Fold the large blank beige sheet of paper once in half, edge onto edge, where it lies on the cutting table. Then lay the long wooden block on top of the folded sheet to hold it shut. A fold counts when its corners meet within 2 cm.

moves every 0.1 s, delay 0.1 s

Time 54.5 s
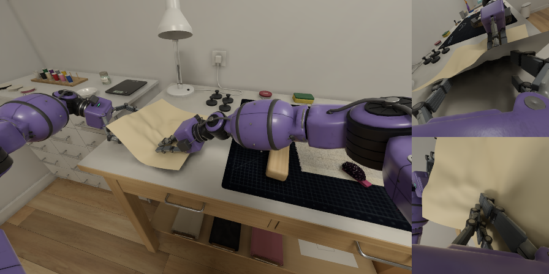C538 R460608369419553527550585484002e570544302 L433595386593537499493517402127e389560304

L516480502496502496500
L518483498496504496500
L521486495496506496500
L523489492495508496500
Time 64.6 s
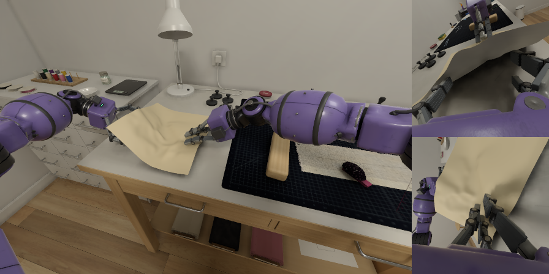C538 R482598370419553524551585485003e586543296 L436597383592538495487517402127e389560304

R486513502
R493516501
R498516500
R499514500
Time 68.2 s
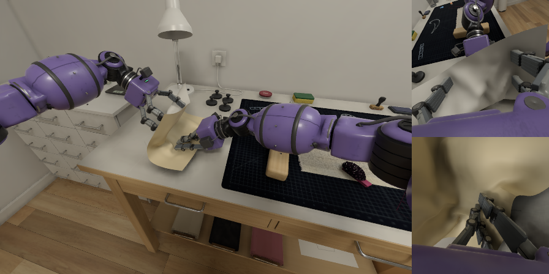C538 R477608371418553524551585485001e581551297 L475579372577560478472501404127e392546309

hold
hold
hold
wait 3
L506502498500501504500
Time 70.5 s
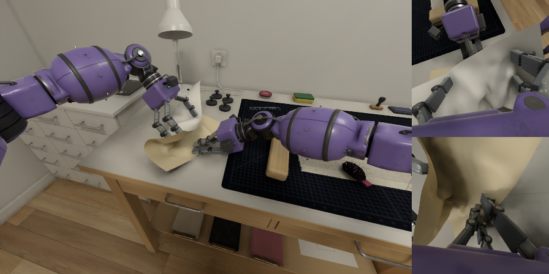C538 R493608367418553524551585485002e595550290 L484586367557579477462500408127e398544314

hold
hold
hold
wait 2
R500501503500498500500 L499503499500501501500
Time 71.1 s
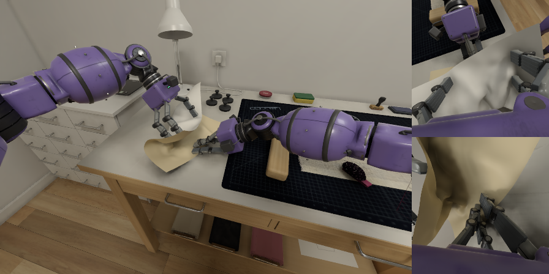C538 R493608367418553524551585485002e595550290 L484586367557579477462500408127e399544314

R501501506500496500500 L498506498500503501500
R502501507500495500500 L497508498500504501500
R502501507500494499500 L497508499500503502500
R501501507500494499500 L497507498501503502500
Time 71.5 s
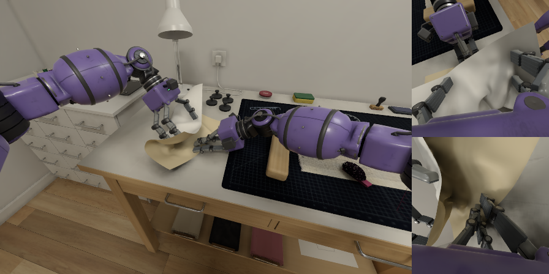C538 R493608369417553518552585489002e591553291 L483589366554580474457500410127e399545314

R501500507500495500500 L498507498501504501500
R501501507500495500500 L497508498500504501500
R502501508500495500500 L498508499500504502500
R501501507500494500500 L498507499500504502500
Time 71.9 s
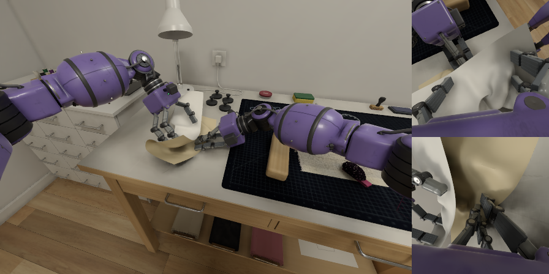C538 R494608372416553511552585494002e587555294 L482592365551582472452500412127e400546315

R501501507500494499500 L498507498500505502500
R501502507500495499500 L498508498500505502500
R501502507500495500500 L498507499500504501500
L498504500500502501500
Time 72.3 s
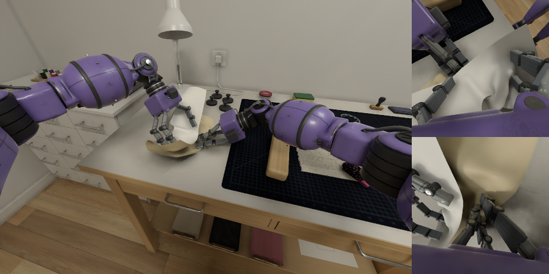C538 R495608375415553504553585498002e580557297 L481595364547583469446499416127e402547316

L499502500
hold
hold
hold
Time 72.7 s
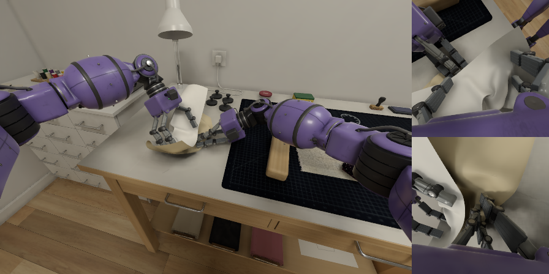C538 R495608375415553504553585498002e579557297 L481595364546583469446499416127e402547316

hold
hold
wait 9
L500501500501500500500
L499503499503501500500
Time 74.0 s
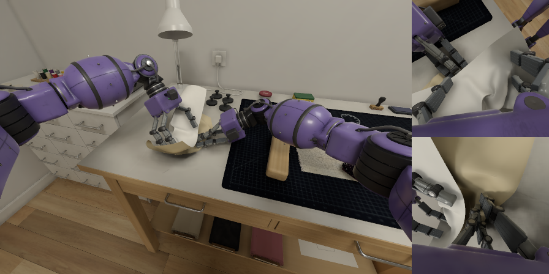C538 R495608375415553504553585498002e579557297 L481595364546583469446499416127e401547316

L498504498504501500500
L498505498505501500500
L498506499506501500500
L497506498506501501500
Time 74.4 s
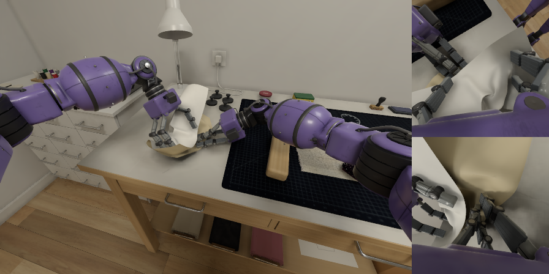C538 R495608375415553504553585498002e579557297 L480597364546585475445505417127e398547314

L497506498505501501500
L498506499505502500500
L498506499505502500500
L497506498505501500500e492494494
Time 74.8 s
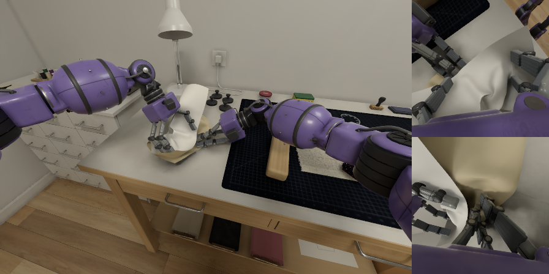C538 R495608375415553504553585498002e579557297 L479600363545587481443512419127e395546311

L497505498505501501500
L498503499
R500500501 L500502500501500500500
hold
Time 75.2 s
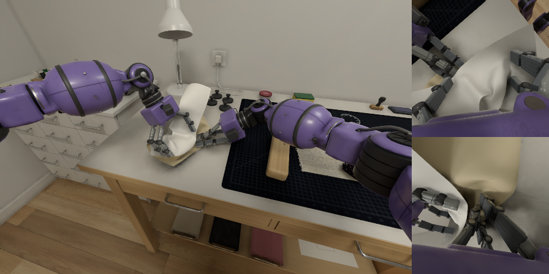C538 R495608375415553504553585498002e579557297 L478601362544589486442516420127e393544310

hold
hold
hold
hold
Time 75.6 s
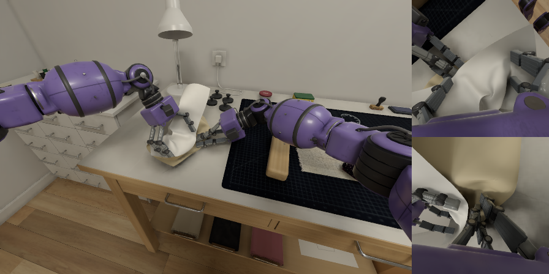C538 R495608375415553504553585498002e579557297 L478601362544589486442516420127e393544310

hold
R498501499 L501499501502500500500
R497500498 L503498502504500500500
R496500497500501500500 L504497502505500500500
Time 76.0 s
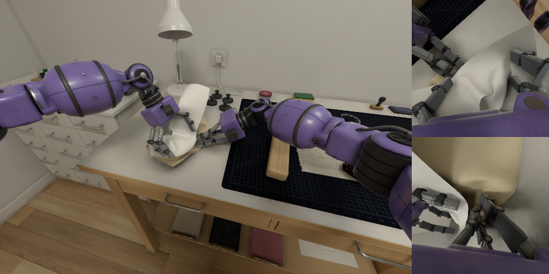C538 R494608375415553504553585498002e579557297 L479601363544589489442519420127e393544309

R495501496 L504496502505501500500
R495501496499501500500 L504496503505501500500
R495501497 L503497503505500499500
R495501497500501500500 L503497502505500499500
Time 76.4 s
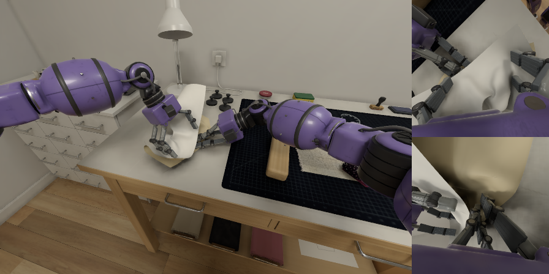C538 R492608374415553505553585497002e581557296 L480599364545589495442525423127e392543308

R494501496e502495500 L504497502506501500500
R495501496e501495500 L505497503506501500500
R495501497e500498499 L504497503505500500500
R497501498499501500500e501500499
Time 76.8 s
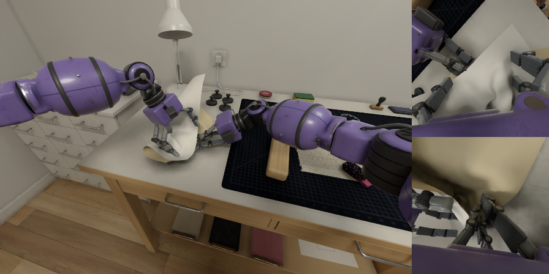C538 R491608372415553506553585497002e582555296 L482598364545589502441531425128e391542308

R498501498
hold
hold
hold
